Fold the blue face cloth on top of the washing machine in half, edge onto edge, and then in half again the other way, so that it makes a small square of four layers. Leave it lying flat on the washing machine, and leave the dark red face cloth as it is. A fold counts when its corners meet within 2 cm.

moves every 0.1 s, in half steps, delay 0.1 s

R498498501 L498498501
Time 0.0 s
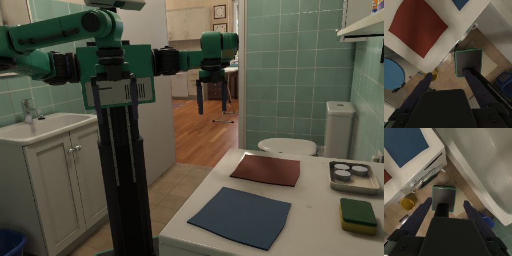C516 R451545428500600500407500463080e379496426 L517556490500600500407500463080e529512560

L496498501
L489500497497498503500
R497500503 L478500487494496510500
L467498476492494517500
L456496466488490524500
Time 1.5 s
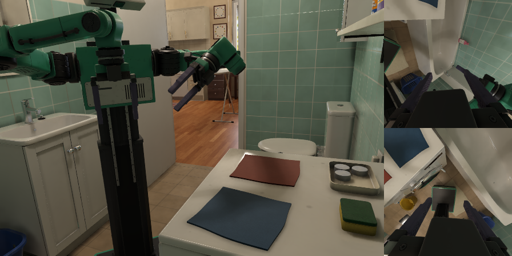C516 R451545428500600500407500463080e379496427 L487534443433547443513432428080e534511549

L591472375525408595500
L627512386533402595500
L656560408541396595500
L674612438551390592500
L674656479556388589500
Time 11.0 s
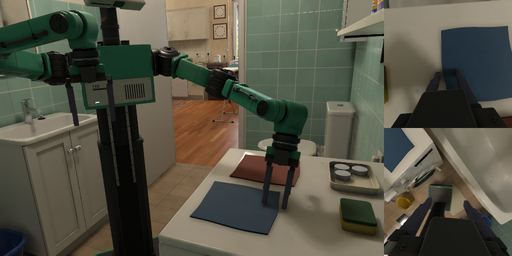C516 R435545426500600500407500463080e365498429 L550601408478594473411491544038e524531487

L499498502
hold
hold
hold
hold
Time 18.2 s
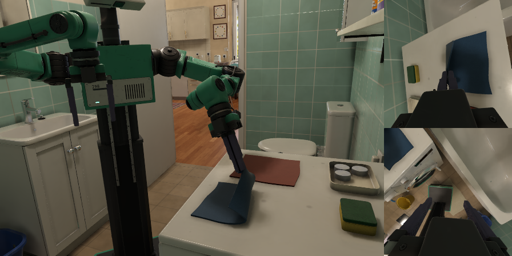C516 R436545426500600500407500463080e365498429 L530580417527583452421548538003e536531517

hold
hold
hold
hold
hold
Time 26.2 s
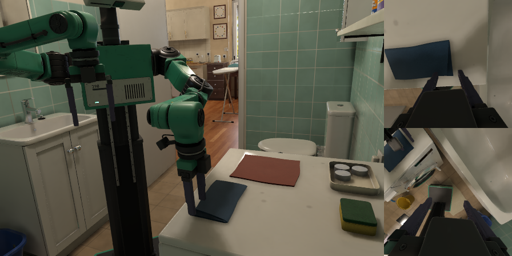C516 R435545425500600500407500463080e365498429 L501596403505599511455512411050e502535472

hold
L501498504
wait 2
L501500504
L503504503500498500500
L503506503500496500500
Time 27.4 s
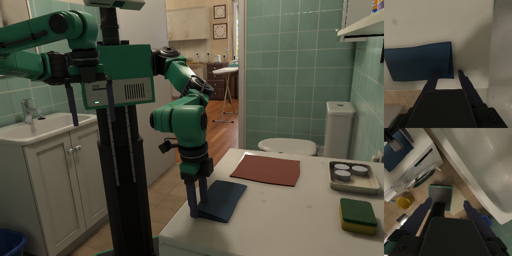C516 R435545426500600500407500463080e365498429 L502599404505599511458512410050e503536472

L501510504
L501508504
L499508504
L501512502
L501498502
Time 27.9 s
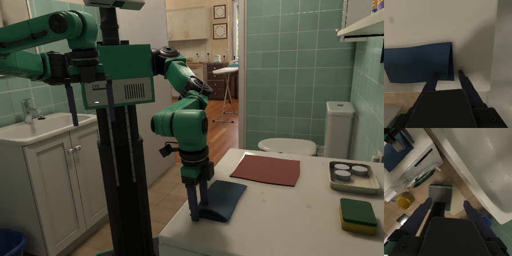C516 R435545426500600500407500463080e365498429 L502601404505599511459512410050e501537472

hold
hold
hold
L499500504
hold
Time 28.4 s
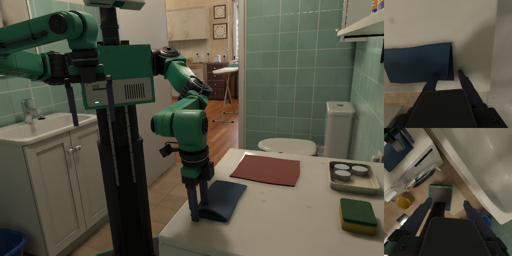C516 R435545426500600500407500463080e365498429 L502601404505599511459512410050e502537472

hold
hold
L502502508504500499493
L503502512505500497500
L504502514503502497500
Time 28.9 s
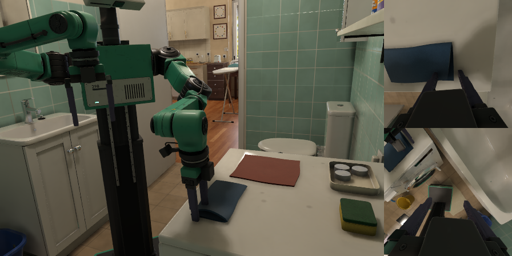C516 R435545426500600500407500463080e365498429 L502601404506599513459514410050e501537472

L505502513504502499500
L504502509502500499493
L502502508
L502500508500500500493
L503500510
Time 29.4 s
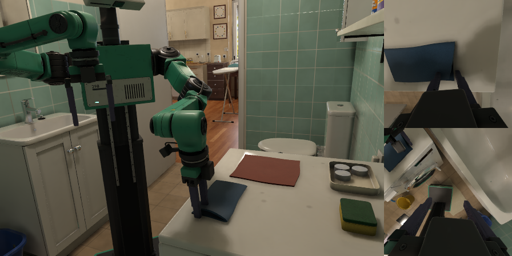C516 R435545426500600500407500463080e365498429 L503601406507599514458516410031e502537472

L502500508499500502493
L502498506497500503500
L502498508494500502493
L503496510494500502500
L503496510495500503500
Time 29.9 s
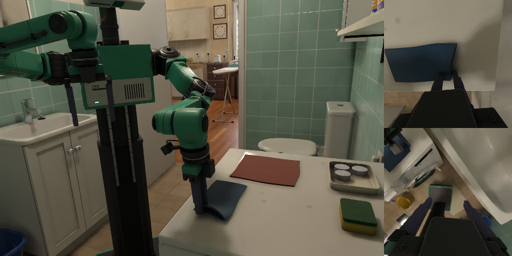C516 R435545426500600500407500463080e365498429 L503600407506599511458513410023e505538474

L502496506493500504493
L502496506491498504500
L502496508493498504500
L502496508495500503500
L502496506495500503493
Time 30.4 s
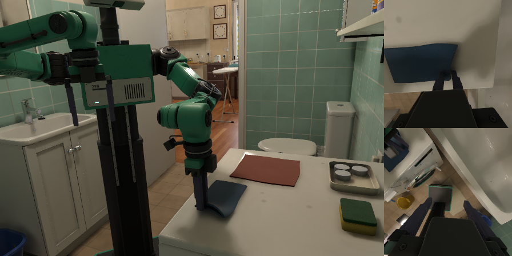C516 R435545426500600500407500463080e365498429 L504599408503600504458505409018e510541480

L504496509497500503500
L506496515497500503500
L505496513497500503494
L503496510497500503500
L502498506
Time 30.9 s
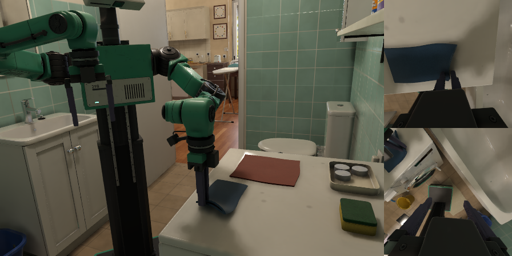C516 R435545426500600500407500463080e365498429 L505597409500600500458500409013e514542483

L501496504
L499494502500500500496
L499492504500500500504
hold
L501498502500500500504
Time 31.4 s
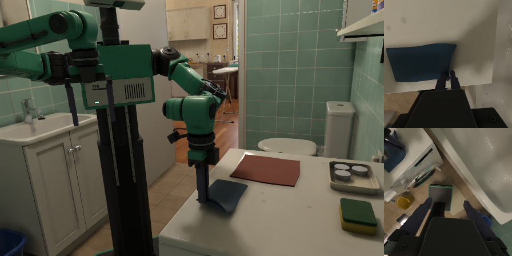C516 R436545426500600500407500463080e365498429 L505596410500600500458500409010e514542484

hold
hold
L493484489482500509490
L489464482465498515500
L498450501452498523500
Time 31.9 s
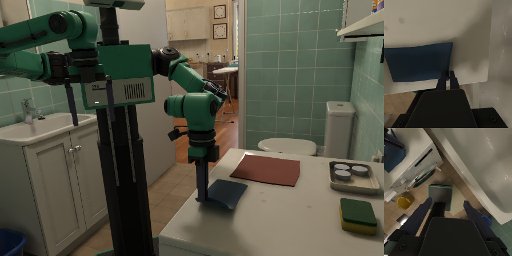C516 R435545425500600500407500463080e365498429 L504592407495599488459487410006e517543488

L510442524445500527500
L519450542456500520500e557502622
L521466548472500511500
L512484530486500508500
hold
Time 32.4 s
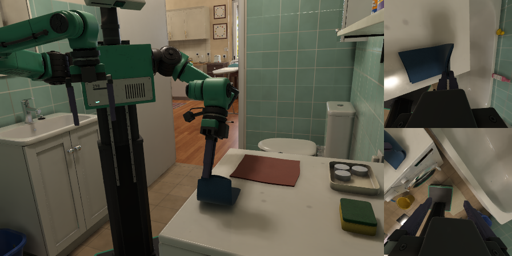C516 R436545426500600500407500463080e365498429 L508582416481588457464453420005e530544514

hold
hold
hold
hold
L498496507
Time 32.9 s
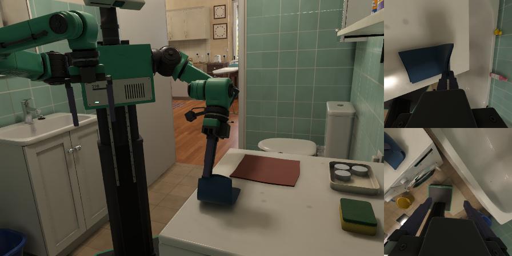C516 R436545426500600500407500463080e365498429 L507582416480588457464452420005e530544514

hold
hold
hold
L506500523489498505500
L516502545477494508500
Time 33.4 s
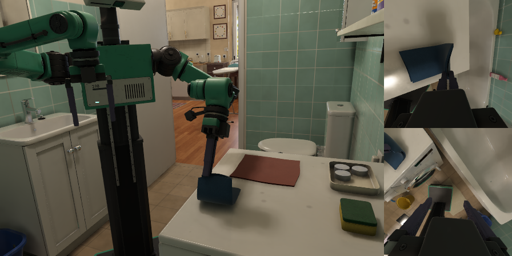C516 R436545425500600500407500463080e365498429 L508582418479586454465450421005e531543518

L522508560472494511500
L523516566471496514500
L521526558472498511500
L518530547473500509500
L514532538477500508500
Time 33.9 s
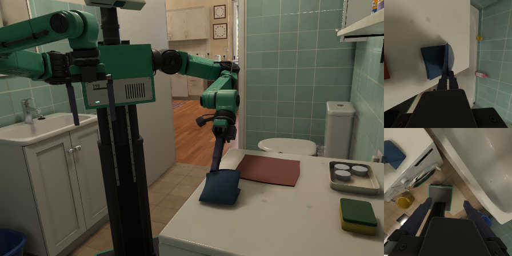C516 R436545426500600500407500463080e365498429 L514588433474570433474428436005e536520543

L511530532481502507500
L506524530486502508500
Re498500501 L504518524489500505500e495510514
Re498500501 L501514518492500502500e495516514
Re502500501 L497506511496500501500e498512507
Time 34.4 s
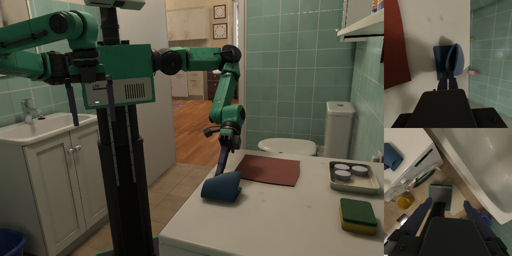C516 R436545426500600500407500463080e365498429 L517594439469559426477420445003e537513543

L495502505e499506504
Le499504502
hold
hold
hold
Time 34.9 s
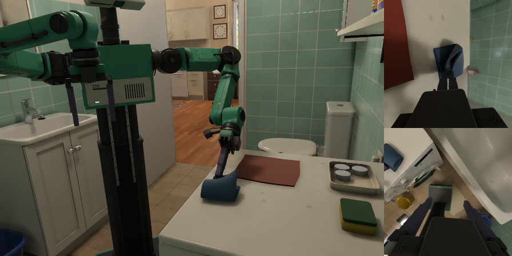C516 R436545426500600500407500463080e365498429 L516595439469559426477419446003e537514543

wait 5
Le499506502
Le499508502
Le499508502
Re504500499
Le497510505
Le497512505
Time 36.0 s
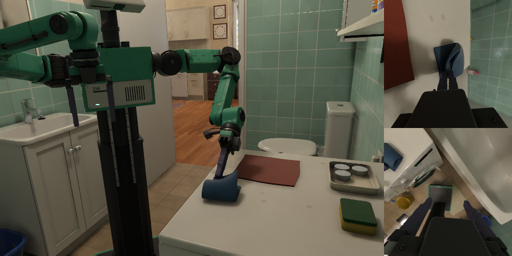C516 R436545426500600500407500463080e365498429 L517594439469559425477419446003e537514543

Le498514507
Le498514507
Le498514507
L495498503e496514507
L497498505499498498500
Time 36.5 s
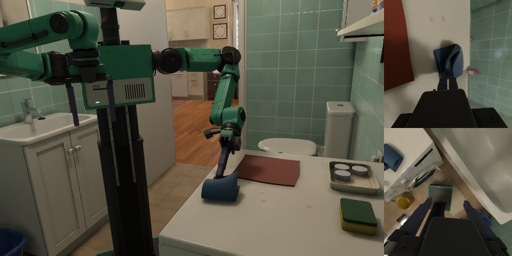C516 R436545426500600500407500463080e365498429 L517595439469559425477419445003e537514543

L494500510
Re501500498 L485506514500498500500e490516519
L485506512e493512512
Le495516505
hold
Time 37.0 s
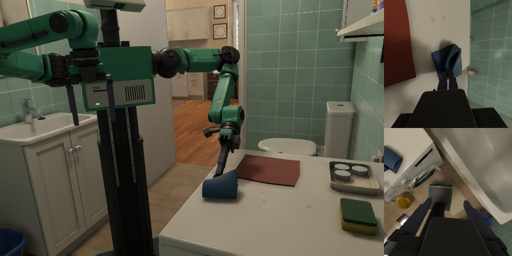C516 R436545426500600500407500463080e365497429 L517594441470559425478419445003e536514546

hold
hold
hold
hold
hold
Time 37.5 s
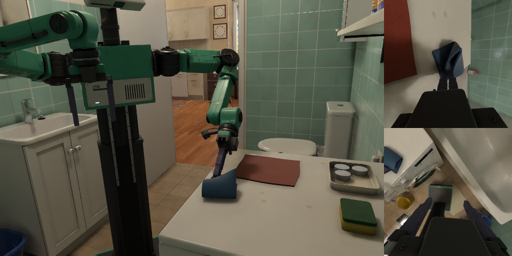C516 R436545426500600500407500463080e365497429 L515596441470559425478419446003e536516546

hold
L496504499500500500512
hold
L496504499502500499500
L498500501502500499505
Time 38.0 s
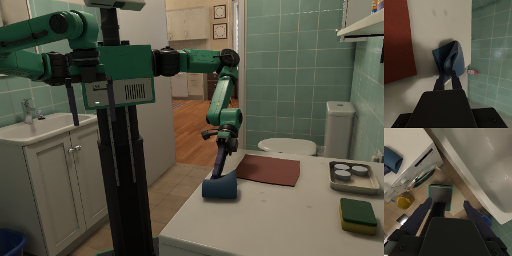C516 R436545426500600500407500463080e365497429 L515597441469559426478419445015e536517546

L500496506500498500500
L503494512
L504492514e498490509
Re501498502 L504490515502500499506e501480502
Re501500502 L504486514506500498500e501476498
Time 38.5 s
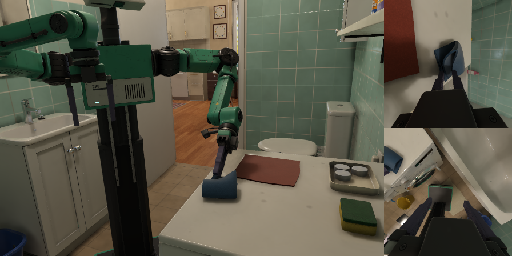C516 R436545426500600500407500463080e365497429 L516595444470559425478420445026e535515547

Re500502500 L503482512509500496500e503472495
Re501504498 L501480510511502495500e504464491
L501482510511500495500e503460487
L499484511511500495500e502460483
L503478510515500494507e502446475
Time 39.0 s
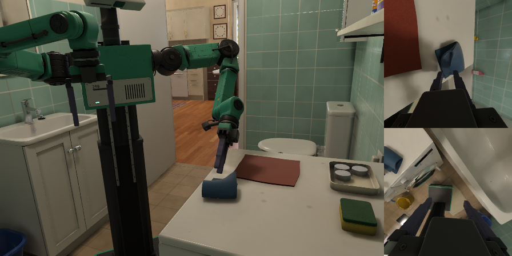C516 R436545426500600500407500463080e365498429 L517591446473568432474427437026e536505545

L502474508523500492500
L497472503526502489500
L489474499527502491500
L491482498519502493500
hold
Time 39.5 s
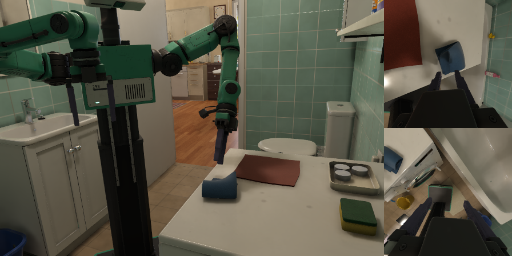C516 R436545425500600500407500463080e365498429 L517585446479583448468444423033e532483529

L501496502500500500500
Le497494497
L501498504
hold
hold
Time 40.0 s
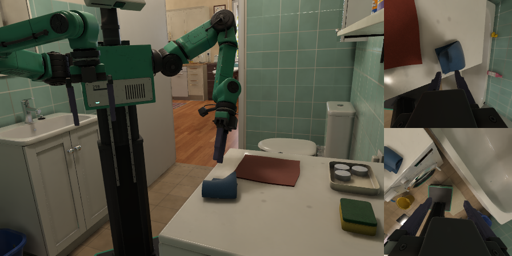C516 R436545426500600500407500463080e365498429 L517585447479583448468444423033e532481529

hold
Le502504508
Le504510514
Le508520523
Le513534536
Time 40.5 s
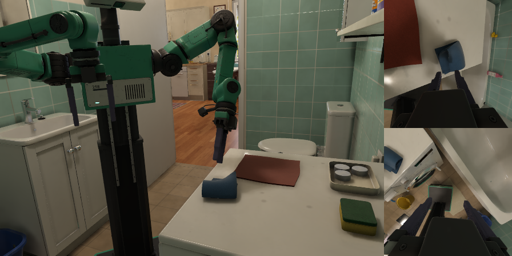C516 R436545426500600500407500463080e365498429 L517585447479583448468444423033e532482529

Le518556553
Le519568557
Le514564546
Le509556535
Le506552530
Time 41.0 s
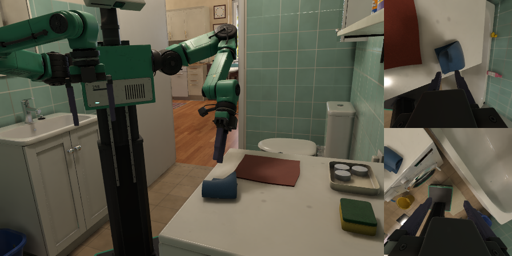C516 R436545426500600500407500463080e365498429 L517585447479583448468444423033e535496541

L498498501502500499507e504544522
L495490497513500495500e507556504
L495478495530500488500
L496470493539498484511
L496470493539498484500e501652432
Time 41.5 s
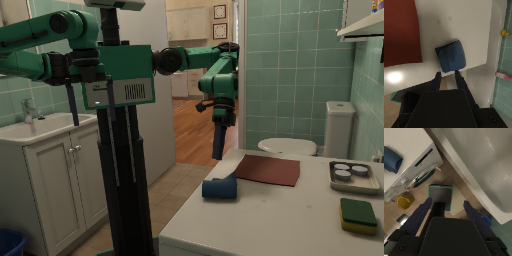C516 R436545426500600500407500463080e365498429 L516581445485592464465461415033e538517540

L496474491531500486500
L494484493518500491500
L496494499507500496500
hold
hold
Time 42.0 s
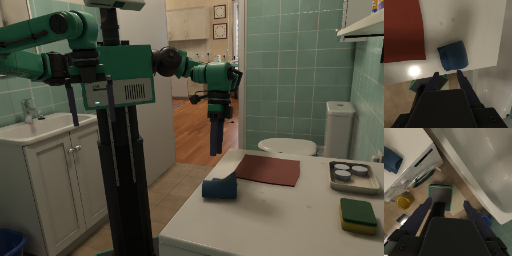C516 R436545425500600500407500463080e365498429 L516578444491597479463477410044e536532529

hold
hold
hold
hold
hold
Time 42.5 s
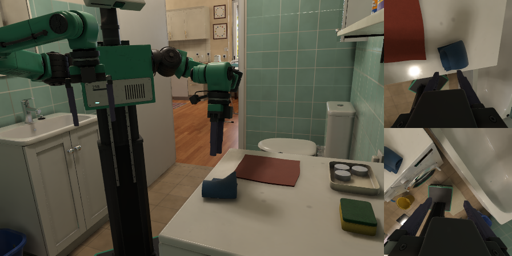C516 R436545426500600500407500463080e365498429 L516578444491597479463477410044e536532529

L498498501
hold
hold
L502500499
L509500485504494499500
L515502469510490497500
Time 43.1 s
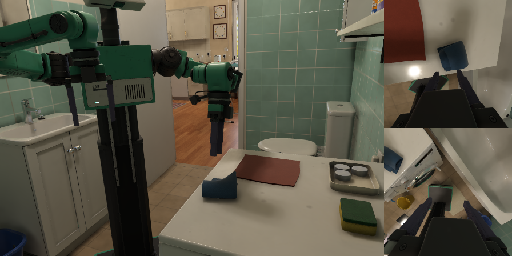C516 R436545426500600500407500463080e365498429 L517578442492598480465478409044e536534526

L521508455515484496500
L526516448519480493500
L523526455523474492500
L516534467525472491500
L507534486515482494500
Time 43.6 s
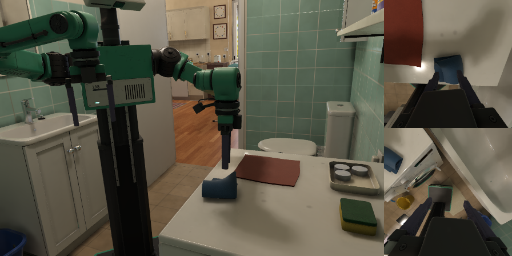C516 R436545425500600500407500463080e365498429 L523584430498600498483498401044e529541504

L501530498
L501520504
L499506504499500498500
hold
hold
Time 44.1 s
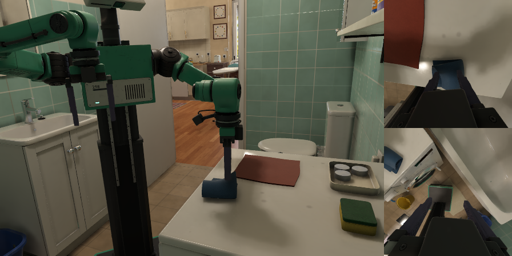C516 R436545426500600500407500463080e365498429 L523588430500600500486500401044e528542503

hold
hold
L501502502
L501506504
L499508504
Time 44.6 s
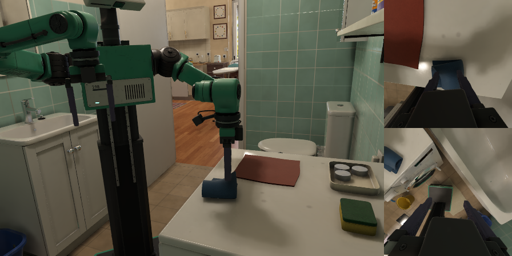C516 R436545426500600500407500463080e365498429 L523589430500600500486500401044e528542503

L499508502
L499508502
L499510502
L501510504
L501508504
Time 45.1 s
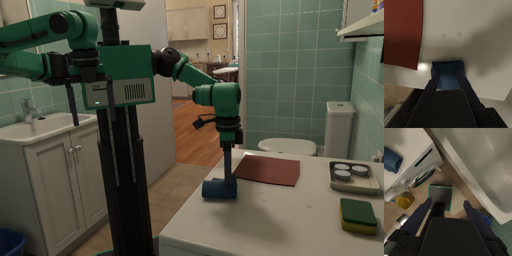C516 R436545426500600500407500463080e365498429 L523592430500600500486500401044e528543504

L501508504
L499508502
L499510502
L499510502498502501500
L499508504
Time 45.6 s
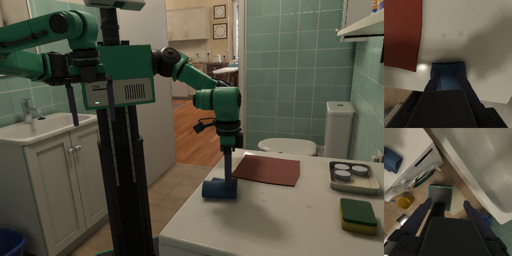C516 R436545426500600500407500463080e365498429 L523595430500600500485500401044e528544505

L501508504
L501510504
L499510502
L499508502
hold
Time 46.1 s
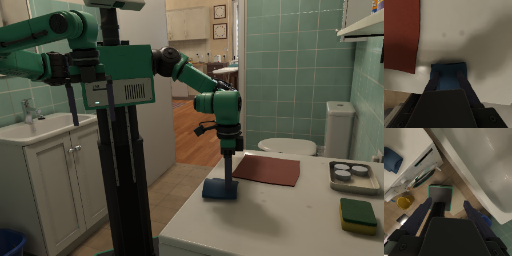C516 R436545426500600500407500463080e365498429 L523597431500600499485499401044e527544505

hold
hold
L501486502
L499470502502498499503
L495458505
L488452511500500500506
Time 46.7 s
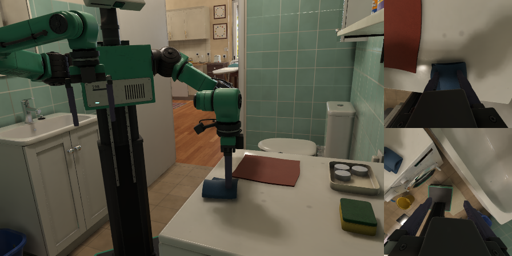C516 R436545425500600500407500463080e365498429 L523593431500600500486500401044e528543505

L478454520e514480507
L470464527e517476510
L480480520502500499500e510484506
hold
L498500501
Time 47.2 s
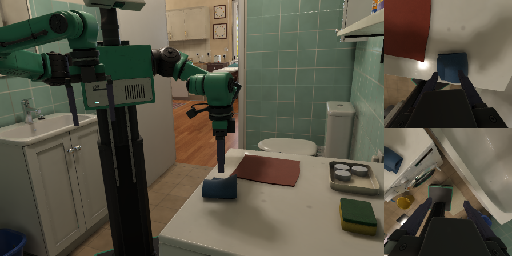C516 R436545426500600500407500463080e365498429 L519585435501600500486500401051e531539507

L498500501
L497500503498502501514
L484506510494518502500
L473516517488534503530
L475526517485542506500
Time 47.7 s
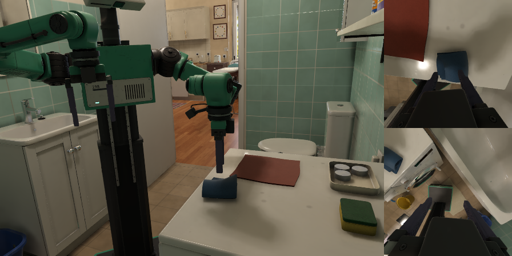C516 R436545425500600500407500463080e365498429 L517586436500600499480499402051e531539509

L483532513487542505500
L489534507491526504500
L497532503
L498530501
L498526501500500500493
